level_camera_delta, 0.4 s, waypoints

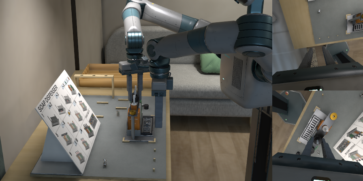R -10 658 1593, 0 100 0, -94 0 -35, 32. L 74 593 1221, 0 100 0, 8 0 100, 40. Base. Camera 1661, 0 37 93, 100 1 0

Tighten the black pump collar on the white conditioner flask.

R500501500500499500512 L500500500 B500500500
